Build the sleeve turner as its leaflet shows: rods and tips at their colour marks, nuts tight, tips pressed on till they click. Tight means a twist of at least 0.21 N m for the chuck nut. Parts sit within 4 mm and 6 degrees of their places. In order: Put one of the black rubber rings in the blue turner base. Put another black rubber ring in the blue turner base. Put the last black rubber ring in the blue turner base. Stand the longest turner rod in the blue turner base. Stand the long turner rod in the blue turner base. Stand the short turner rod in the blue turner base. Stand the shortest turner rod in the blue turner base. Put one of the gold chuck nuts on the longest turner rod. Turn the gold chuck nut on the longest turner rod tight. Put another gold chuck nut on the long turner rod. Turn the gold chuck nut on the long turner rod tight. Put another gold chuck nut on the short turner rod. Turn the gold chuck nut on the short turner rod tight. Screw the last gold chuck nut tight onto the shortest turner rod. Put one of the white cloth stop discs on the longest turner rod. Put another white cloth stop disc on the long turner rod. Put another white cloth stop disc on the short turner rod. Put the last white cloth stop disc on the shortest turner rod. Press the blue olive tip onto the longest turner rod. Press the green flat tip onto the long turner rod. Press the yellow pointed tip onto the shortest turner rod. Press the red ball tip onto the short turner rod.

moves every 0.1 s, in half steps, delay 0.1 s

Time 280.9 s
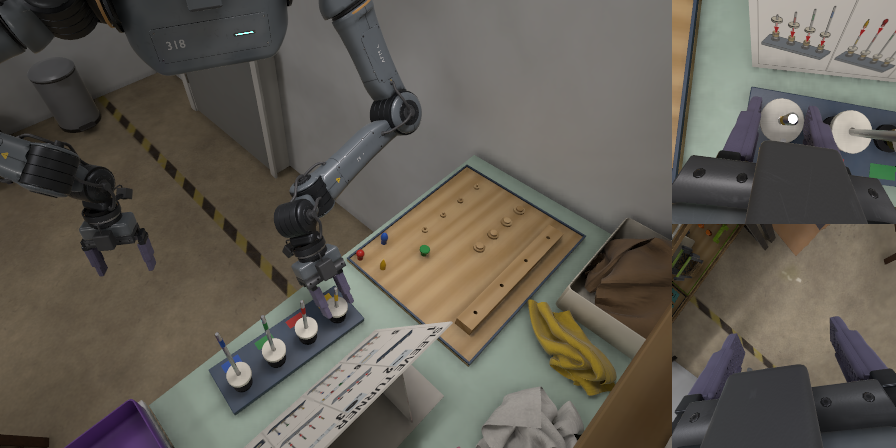C551 R383694382503597475401500489094e311599401 L499704362537579451420500440053e534650457

L500498500
L496492505
L490484511
L482472523
L478462535500500500503
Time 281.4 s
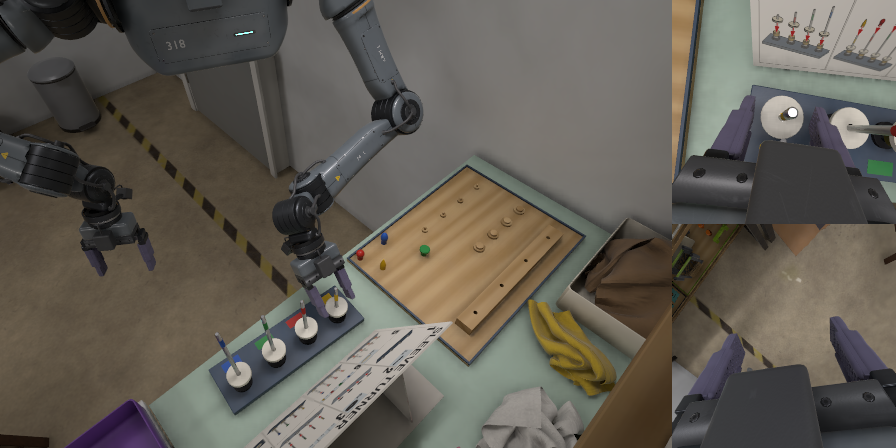C551 R383694382503597475401500488094e311599401 L498703362537579451420500440060e535649457

L485466546500496500500
L497478554500490500493
L517492564500484500500
L532504574502478501484
L546512585502474501500
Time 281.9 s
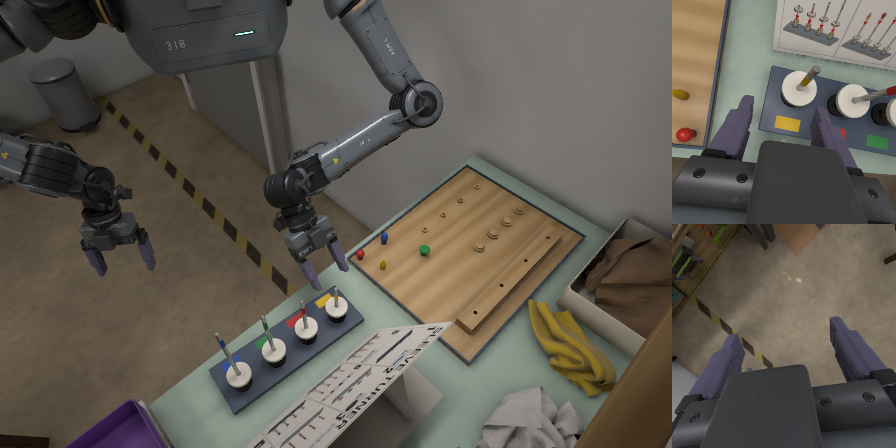C551 R383694382503597475401500488094e311599401 L496695376540579453424500435063e545640453

L550514590500472500478
L553514595501470498500
L551512595503470499495
L548512590502472501500
L544512582500474500497
